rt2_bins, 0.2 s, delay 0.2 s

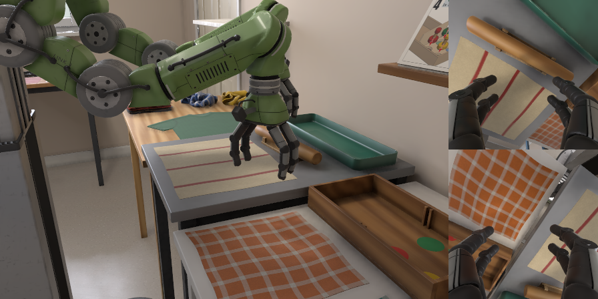R 408 -280 102, -1 -1 -100, -52 85 0, 94, tips 18 -57 147, 18 53 147, -18 53 147, -18 -53 147. L 553 -16 128, 2 -4 -100, 55 -83 5, 93, tips 18 57 147, 18 -53 147, -18 -53 147, -18 53 147. Base. Camera 106 -950 414, 29 89 -36, 95 -32 -2

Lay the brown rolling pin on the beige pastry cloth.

0 107 157 117 128 128 176 121 128 133 128 128 123 128 128 123 128 128 133 128 136 132 120 124 124 181 119 128 123 128 128 131 128 128 131 128 128 125 128 128 128 128
